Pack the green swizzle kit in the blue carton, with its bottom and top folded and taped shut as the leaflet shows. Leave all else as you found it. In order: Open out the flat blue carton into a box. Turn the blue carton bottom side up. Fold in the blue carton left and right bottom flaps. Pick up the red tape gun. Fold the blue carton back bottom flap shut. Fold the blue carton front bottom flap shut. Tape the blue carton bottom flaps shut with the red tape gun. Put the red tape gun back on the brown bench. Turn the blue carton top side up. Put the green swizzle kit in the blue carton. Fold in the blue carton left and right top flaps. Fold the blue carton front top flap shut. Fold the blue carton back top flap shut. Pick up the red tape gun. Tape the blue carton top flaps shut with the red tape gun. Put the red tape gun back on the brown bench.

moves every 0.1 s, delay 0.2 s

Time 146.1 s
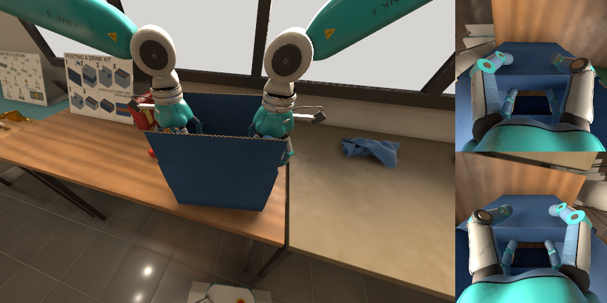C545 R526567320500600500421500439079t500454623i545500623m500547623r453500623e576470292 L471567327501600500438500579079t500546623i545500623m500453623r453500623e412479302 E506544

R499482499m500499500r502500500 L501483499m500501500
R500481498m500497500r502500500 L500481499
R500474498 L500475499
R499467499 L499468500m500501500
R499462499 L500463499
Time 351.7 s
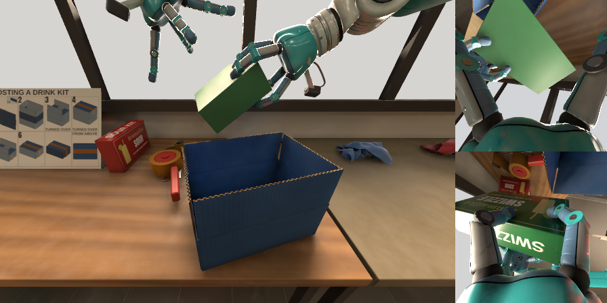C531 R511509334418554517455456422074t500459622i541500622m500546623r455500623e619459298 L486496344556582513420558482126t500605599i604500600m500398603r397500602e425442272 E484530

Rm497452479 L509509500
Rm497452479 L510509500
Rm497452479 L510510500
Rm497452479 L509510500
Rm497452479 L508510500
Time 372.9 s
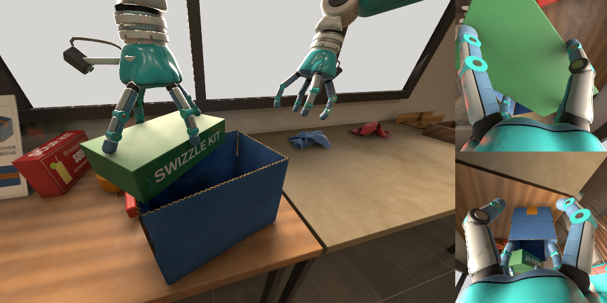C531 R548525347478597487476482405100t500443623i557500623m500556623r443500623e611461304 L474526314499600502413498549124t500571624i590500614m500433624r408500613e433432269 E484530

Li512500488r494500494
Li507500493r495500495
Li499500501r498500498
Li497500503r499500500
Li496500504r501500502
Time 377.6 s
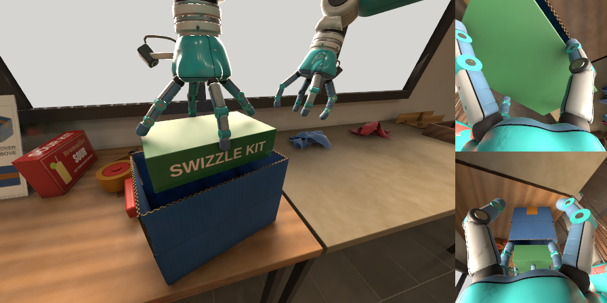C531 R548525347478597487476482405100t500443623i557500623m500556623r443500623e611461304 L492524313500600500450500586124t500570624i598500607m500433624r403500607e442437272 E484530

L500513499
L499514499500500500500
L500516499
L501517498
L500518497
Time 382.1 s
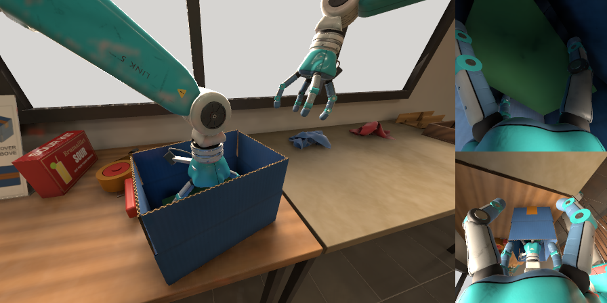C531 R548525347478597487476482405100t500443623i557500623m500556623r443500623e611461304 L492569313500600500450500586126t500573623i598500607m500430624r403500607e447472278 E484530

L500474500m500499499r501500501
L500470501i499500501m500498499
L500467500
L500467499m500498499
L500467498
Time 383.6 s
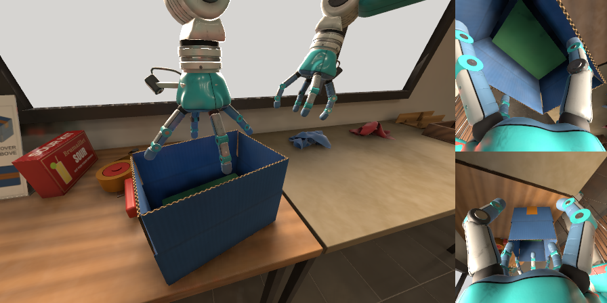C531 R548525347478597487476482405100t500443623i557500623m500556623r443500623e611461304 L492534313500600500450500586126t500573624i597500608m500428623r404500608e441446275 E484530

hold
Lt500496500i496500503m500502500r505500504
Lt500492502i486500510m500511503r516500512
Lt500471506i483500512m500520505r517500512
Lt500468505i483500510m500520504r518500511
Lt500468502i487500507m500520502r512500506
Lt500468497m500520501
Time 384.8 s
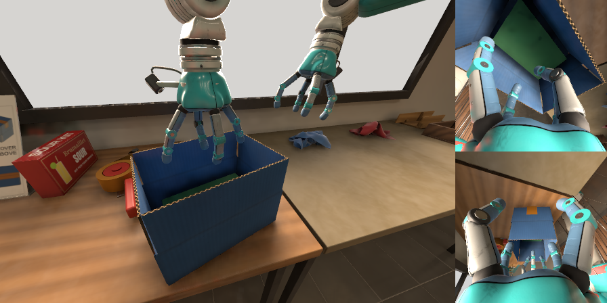C531 R548525347478597487476482405100t500443623i557500623m500556623r443500623e611461304 L492534313500600500450500586033t500513624i574500623m500467627r426500623e441446275 E484530

Lm500514497
R499499499t500506500i496500500m500496500r504500500 L499498499
R493504497498500504500t500507500r505500500 L495498495500501500500
R487509496496500507500t500505500i496500500m500495500r505500500 L490497491500503500500m500503499
R483512495495500508500i496500500m500495500r505500500 L487497488500503500500
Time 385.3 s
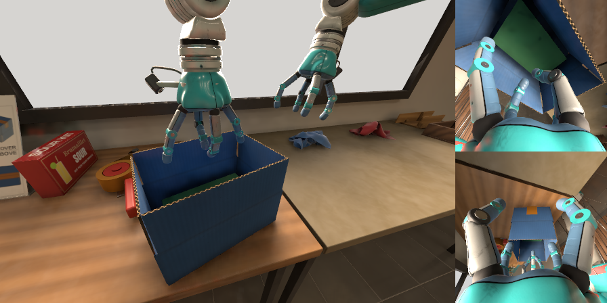C531 R548525347478597487476482405098t500444623i556500623m500556623r444500623e611462305 L492534313500600500450500586010t500511623i573500623m500487624r426500623e441446275 E484530

R482513494495500508500i495500500m500495500r505500500 L487498487500503500500
R482513494496500509500t500501500m500495500r505500500 L487498487500503500500
R483512494496500509500t500502500i495500500m500495500r505500500 L487498488500503500500
R483512494495500508500t500503500i495500500m500495500r505500500 L488499488500503500500
R482512494495500508500t500503500i495500500m500495500r505500500 L488501489500503500500
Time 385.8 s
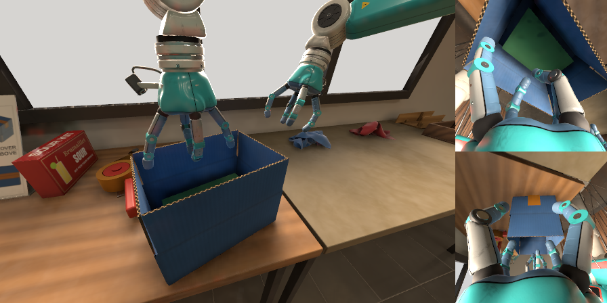C531 R539532345464591479480471407086t500449623i550500623m500549623r452500623e609468306 L486534307500600500454500589007t500510623i573500623m500489623r426500623e434442274 E484530

R482513494496500508500t500503500i495500500m500495500r505500500 L489503490500504500500
R483513493496500508500t500504500i495500500m500495500r505500500 L491505491500504500500
R483514493497500507500t500504500i495500500m500495500r505500500 L493507491500503500500
R483515493497500506500t500505500i495500500m500495500r505500500 L495509493500503500500
R483515495497500505500t500505500i495500500m500495500r505500500 L497512495
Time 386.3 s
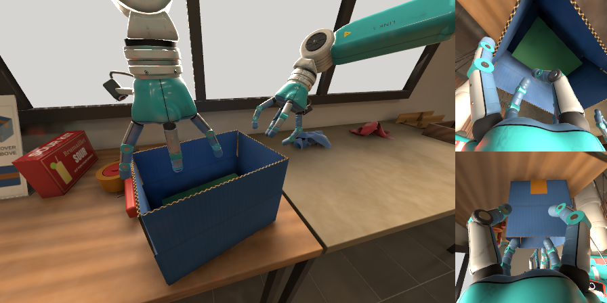C531 R530539342453584472484461409076t500453623i544500623m500542623r458500623e606477308 L481535302500600500460500592007t500510623i573500623m500489623r426500623e429440272 E484530

R484514495497501505500t500505500i495500500m500495500r505500500 L499515496500502500500
R486508494t500505500i495500500m500495500r505500500 L501515498
R489500493500500501500t500505500i495500500m500495500r505500500 L502513500
R489496493t500505500i495500500m500496500r505500500 L504507501
R489497493t500505500i494500500m500496501r505500500 L505501501
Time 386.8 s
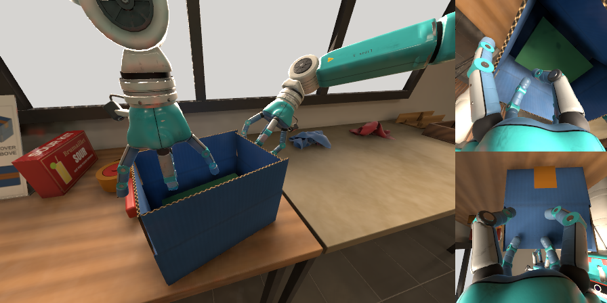C531 R521547339444576468488454412060t500460623i537500623m500534623r465500623e601485309 L478542300500600500464500593007t500510623i573500623m500489623r426500623e428444274 E484530

R489498493t500506500i495500500m500496501r505500500 L506497502500500500500i498500501
R489500492t500506500i494500500m500497501r505500500 L507497502i496500502
R487501491t500506500i494500500m500497501r505500500 L508498503i494500502
R487502492t500506500i494500500m500497501r504500501 L509499504i492500503
R488503492t500506500i494500500m500497501r504500501 L509499505i490500503
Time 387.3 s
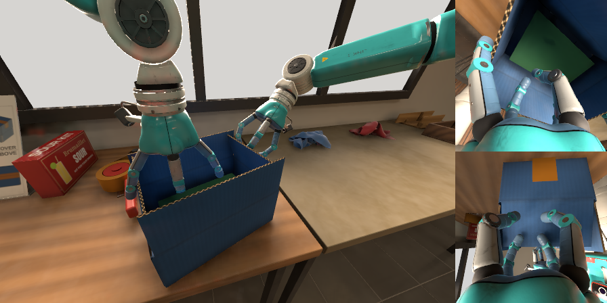C531 R515547336444576468489454412041t500469623i529500623m500524622r473500623e599485310 L481545301500600500464500593007t500510623i575500622m500489623r426500623e431446275 E484530

R490504493t500506500i494500500m500497501r504500501 L510499504i490500504
R493503494t500506500i494500500m500496501r505500500 L508499503i489500504
Rt500506500i494500500m500496501r505500500 Li487500505
Rt500506500i494500500m500496501r506500500 Li485500505
Rt500506500i494500500m500495500r505500500 Li483500505
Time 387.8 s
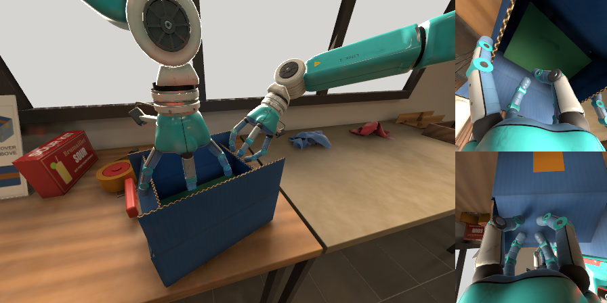C531 R510549333444576468489454412025t500479623i520500624m500518623r480500623e597487311 L485546303500600500464500593007t500510623i575500622m500489623r426500623e434448276 E484530

Rt500506500i494500500m500495500r506500500 Li483500505
Rt500506500i494500500m500495500r506500500 Li483500505
Rt500506500i494500499m500495500r506500500
Rt500506500i493500499m500495500r506500500 Li487500504
Rt500506500i494500500m500495500r506500500 Li489500503
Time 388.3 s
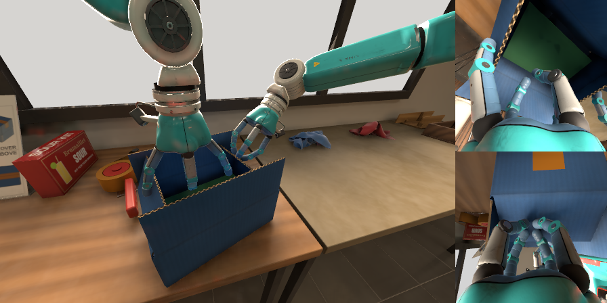C531 R510549333444576468489454412009t500488624i512500624m500511623r488500623e597487311 L485546303500600500464500593007t500510623i571500624m500489623r426500623e434448276 E484530

Rt500506500i494500500m500495500r506500500 Li492500502
R499501498t500505497i493500496m500494497r507500496 Li494500501
R494502495500499499500t500516490i478500485m500478486r522500486 L503499500500499500500i496500501
R490505493500498499500t500527480i465500470m500465471r535500470 L505501501i497500501
R490506493t500533472i459500456m500459457r541500456 L508503503i497500501
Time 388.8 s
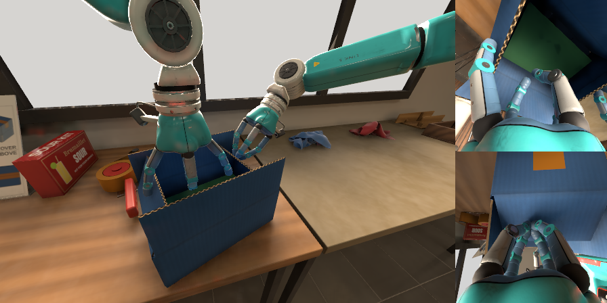C531 R509549333444576468489454412001t500493625i507500625m500507624r493500625e596487311 L485546303500600500464500593007t500510623i571500624m500489623r426500623e434448276 E484530

R492507494t500532472i459500456m500460457r541500456 L510504505i494500503
R494508495 L511506505i489500505
R495508495 L511507505i486500506
R496507496 L510508505
R497506497 L509509505
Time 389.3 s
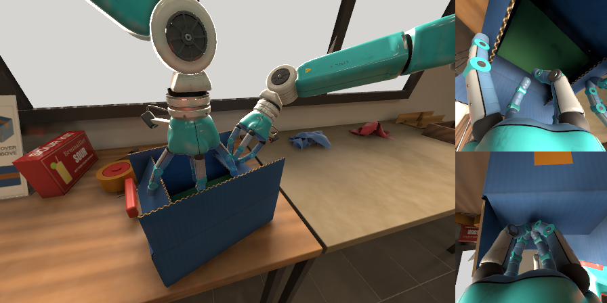C531 R506553331445577467490455412000t500496623i505500623m500505623r495500623e593489311 L488548305499600499463500593007t500510623i579500620m500489623r426500623e438452277 E484530

R498505498 L509511504
R499503498 L508511503i488500505
L506511502
L504510501
L504509501
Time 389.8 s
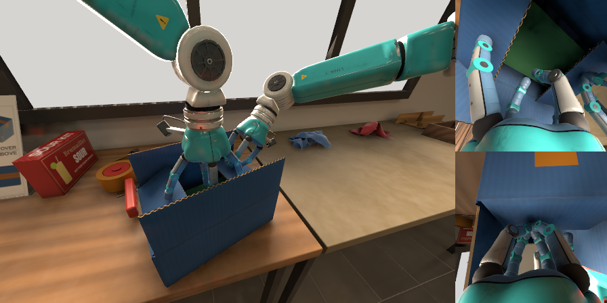C531 R504556330445577467490454412000t500496623i505500623m500505623r495500623e591490311 L493553308499600499463500593007t500510623i577500622m500489623r426500623e443458278 E484530

L503508500i489500505
R500500499 L502507499i488500505r501500501
L501506499r501500501
L501504499i488500504r501500501
L501503498i488500504r501500500
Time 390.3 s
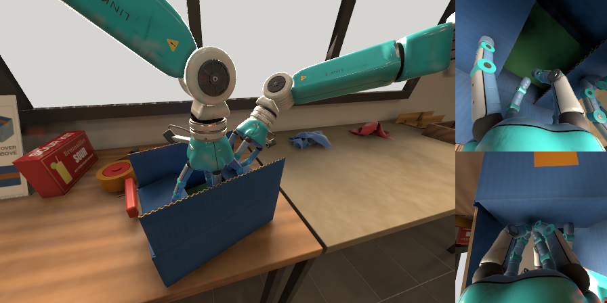C531 R504556330445577467490454412000t500495623i505500623m500505623r495500623e591491311 L494558309500600500463500593007t500510623i574500623m500489623r427500623e444462278 E484530

Li489500504r500500499
Li490500504r499500498
L501501499
hold
hold
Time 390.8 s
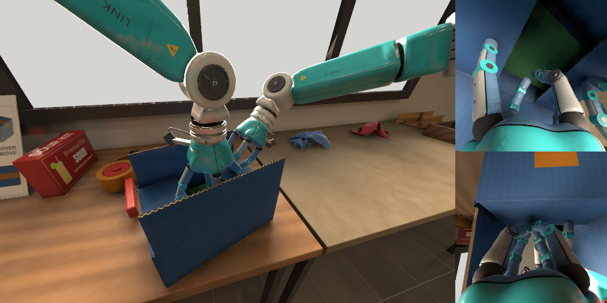C531 R504556330445577467490454412000t500495623i505500623m500505623r495500623e591491311 L494559309500600500463500593007t500510623i570500625m500489623r428500623e444462278 E484530

R505490501501500499500
R508482503502500497500
R509478504503500495500
R507478503503500495500
R505477503502500495500
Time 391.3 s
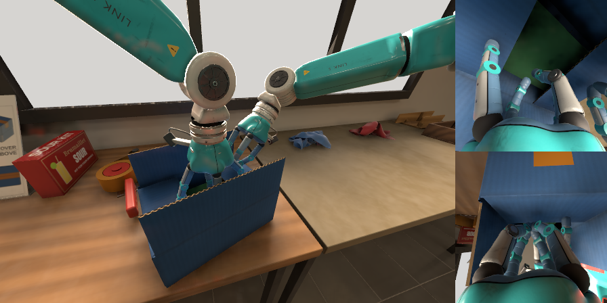C531 R506553331446578468489456411000t500495623i505500623m500505623r495500623e593488312 L494559309500600500463500593007t500510623i569500626m500489623r428500622e444462278 E484530

R504477503502500494500
R502478505502500493500e494478504
R500479506501500493500
R498480507501499492500
R496481509501499492500
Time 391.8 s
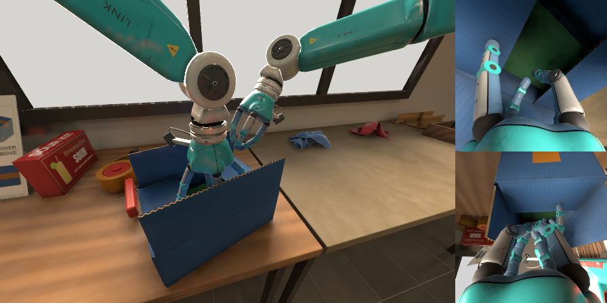C531 R508542333455585472484462409000t500495623i505500623m500505623r495500623e593477313 L494558309500600500463500593007t500510623i568500626m500489623r428500622e444462278 E484530

R492484511500500492500
R489488512499500493500
R488491514498499493500
R487494516498499493500
R487498515499499494500
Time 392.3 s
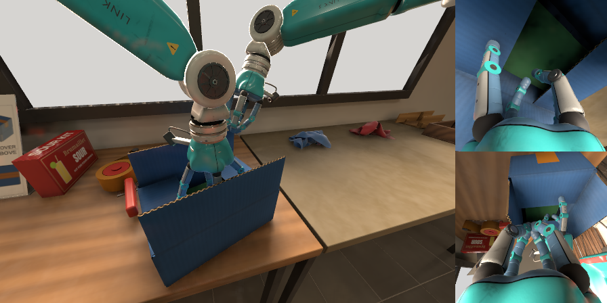C531 R505533339468590472479464409000t500495623i505500623m500505623r495500623e582470316 L494558309500600500463500593007t500510623i568500626m500489623r428500622e444462278 E484530

R489502513499500495500
R491506511499500496500
R491510510499500497500
R494515508
R497516504500500498500
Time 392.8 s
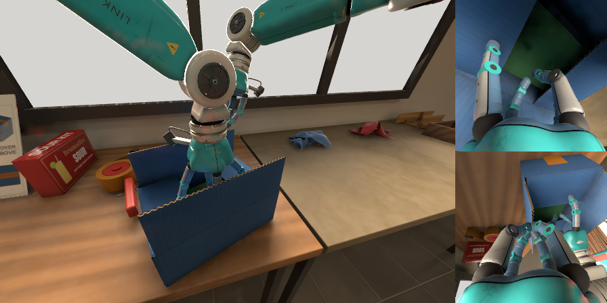C531 R499534346478592468477463410000t500495623i505500623m500505623r495500623e565471316 L494558309500600500463500593007t500510623i568500626m500489623r428500622e444462278 E484530

R501509498500500499500
R504501492
R507498489499500499500
R508498487497500498500
R506498487497500498500
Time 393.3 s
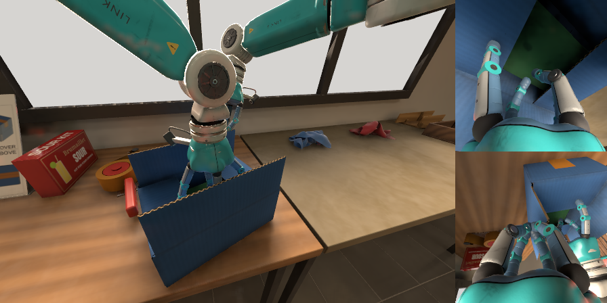C531 R498540347480592468476463410000t500495623i505500623m500505623r495500623e560475316 L494558309500600500463500593007t500510623i567500627m500489623r427500622e444462278 E484530

R506499488497500498500
R507501488497500498500
R507503488496500498500
R506504490497500498500
R505503492498500499500
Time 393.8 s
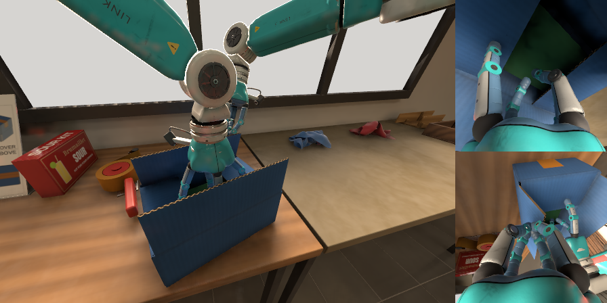C531 R501539342483592464475460412000t500495623i505500623m500505623r495500623e565474316 L494558308500600499463501593007t500510623i566500627m500489623r426500621e444462278 E484530

R504502493498500499500
R503502495
hold
R501501497
hold
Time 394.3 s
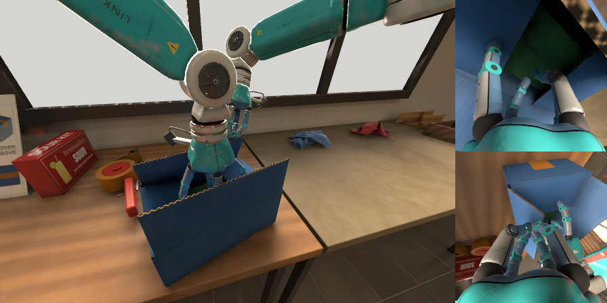C531 R504541339486590460474457413000t500495623i505500623m500505623r495500623e566475316 L494558308500600499463501593007t500510623i566500627m500489623r426500621e444462278 E484530

hold
L499497499
L499492499
L499488500r503500503
L500485500r507500505
L501480499r504500503
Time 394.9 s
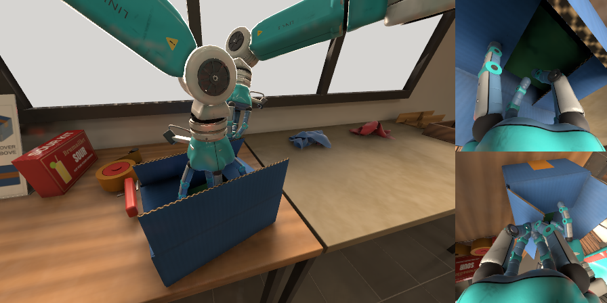C531 R504541339486590460474457414000t500495623i505500623m500505623r495500623e566475316 L494557308500600500463500593007t500510623i565500627m500489623r425500621e444461278 E484530

R501501497 L501476498r501500500
R505501496500501500500 L500475499r498500499
R508502494500502500500 L500473499500499500500
R508503493 L501474496500496500500
R506505493501501501500 L502476493500493500500
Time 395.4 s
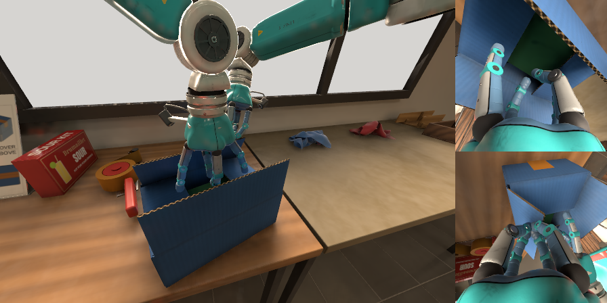C531 R504541338486590459473457414000t500495623i505500623m500505623r495500623e567475316 L494547308500600500463500593007t500510623i562500628m500489623r429500624e442454277 E484530

R504507492 L502480489500493500500
R505508491 L502482488500494500500
R505510489501500500500 L504486486500495500500
R505509490502500501500 L505489483500496500500
R505509491 L506492480
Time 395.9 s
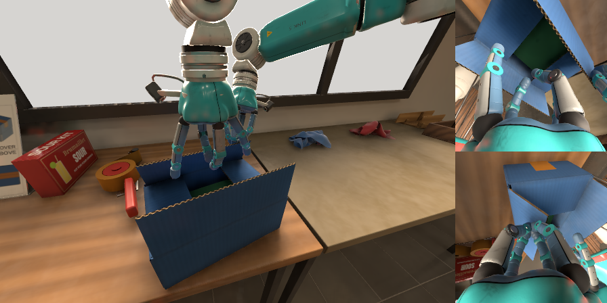C531 R507543335484591461472458414000t500495623i505500623m500505623r495500623e573474316 L495535305500600500454500589007t500510623i562500628m500490623r427500624e441444274 E484530

R504509491501500502500 L507495479500499500500
R504510491502500502500 L508498478
R504510492 L508500478
R503510493502500501500 L507502478
R502510494 L505505480501500501500e505500501
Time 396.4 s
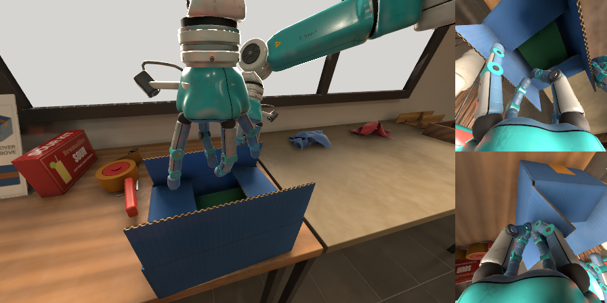C531 R509548332483591463473459413000t500495623i505500623m500505623r495500623e578476316 L498532296500600500450500587007t500510623i562500628m500490623r427500624e443438272 E484530

R502509496501500501500 L505508482e502507504
R502509497501500501500 L505511484
R502508498 L503514489e503512504
R501506498502500500500 L501519492
R499504498 L498518495
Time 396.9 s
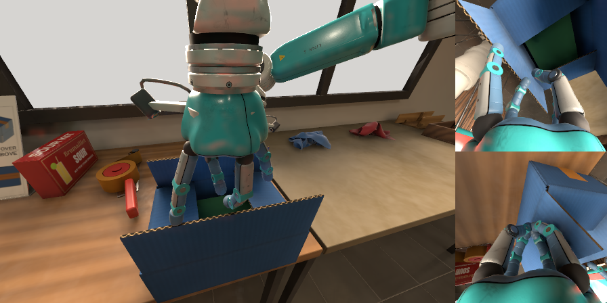C531 R510555329481592465474461412000t500495623i505500623m500505623r495500623e580479315 L501536285499600501450499587007t500510623i563500628m500490623r427500623e445439272 E484530

R499502499 L494516498502501498500
hold
R499498501
hold
hold
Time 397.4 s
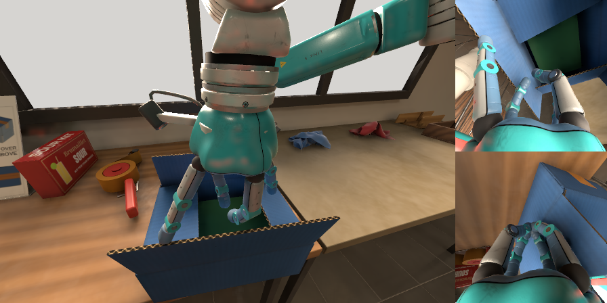C531 R510557329481592466474462411000t500495623i505500623m500505623r495500623e580480316 L502539283495600498450499586007t500510623i577500622m500490623r427500623e448442273 E484530

hold
hold
R499498500
R499498500
hold
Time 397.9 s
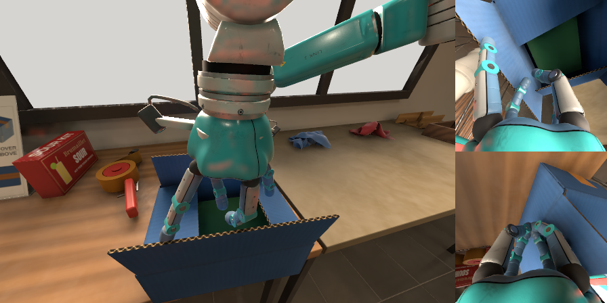C531 R510557329481592466474462411000t500495623i505500623m500505623r495500623e580480315 L502541283496600499450499587007t500510623i568500626m500490623r427500623e447443273 E484530

Lm500498501
Lm500497502
Lm500495503
L500499501500502500500m500495502
L500500504500505500500
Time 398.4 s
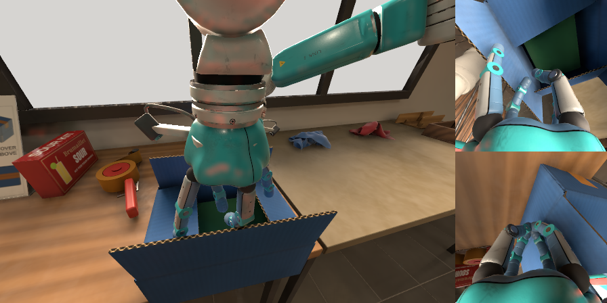C531 R510557329481592466474462411000t500495623i505500623m500505623r495500623e580480315 L501542283499600501451499587006t500510623i562500628m500491623r427500623e446442273 E484530

R500498499 L499500507500509500500m500497500
L498501510500512500500m500499499
L498501512500513500500m500502498
L498502512499514500500m500503499
L499502511499513500500
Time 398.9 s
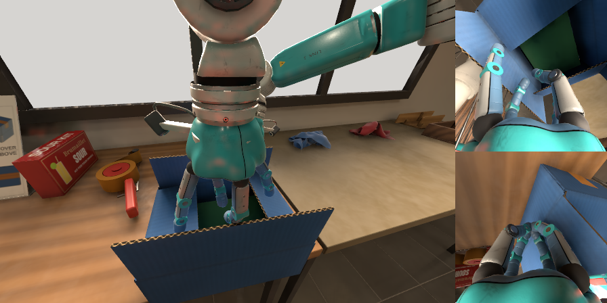C531 R510557329481592466474462411000t500495623i505500623m500505623r495500623e580480315 L501542286499600501461499592010t500510623i562500628m500487624r427500623e445445274 E484530

L499504508500510500500
L499507504500506499500
L499512501500503500500
L500515500
L501516500
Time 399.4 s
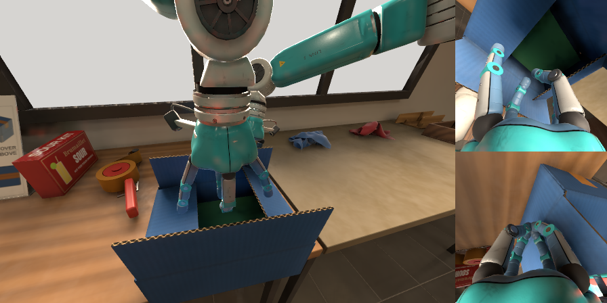C531 R510557329481592466474462411000t500495623i505500623m500505623r495500623e580480315 L500545292500600499481501598007t500510623i562500628m500490623r427500623e443450276 E484530

L500515500
L500515499r501500500
L500514499r501500499
L500512499r500500499
L499510499r500500499
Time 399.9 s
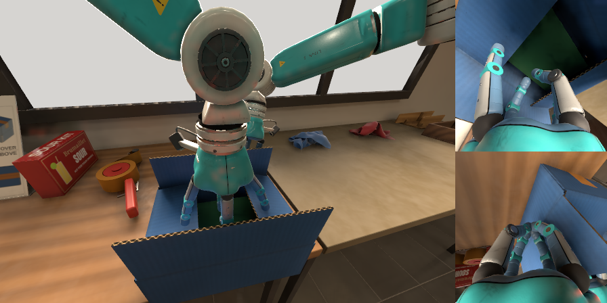C531 R510557329481592467474462411000t500495623i505500623m500505623r495500623e580480315 L500554292500600499481500598007t500510623i562500628m500490623r427500623e445456277 E484530

L498509499r499500499
L499506499r499500500
L500504499r501500502
Lr506500504
L500501499r507500504
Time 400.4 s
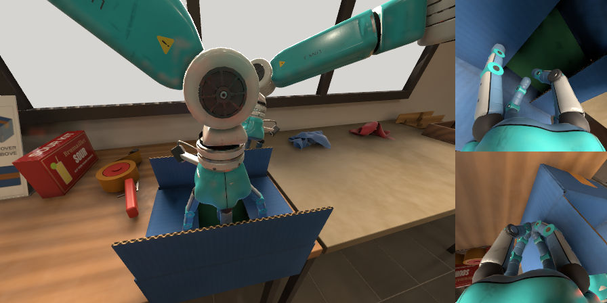C531 R510557329481592466474462411000t500495623i505500623m500505623r495500623e580480315 L500559292500600500482500598007t500510623i560500629m500490623r427500622e445460278 E484530

Lr505500503
hold
hold
R499493503t500531473i460500457m500461458r540500457
R498488506t500525480i466500468m500467469r534500468
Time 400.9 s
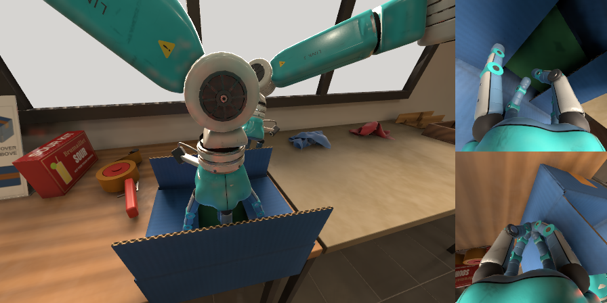C531 R510557329481592466474462411000t500495623i505500623m500505623r495500623e580480315 L500560292500600500482500598007t500510623i561500628m500490623r429500625e446460278 E484530

R498485508t500510492i484500488m500485488r516500488
R499486507t500497499i502500499m500502499r498500499
R500487506501501500500t500495500i504500500m500505500r496500500
R501488505502502500500
R501489503502502500500 L499500500
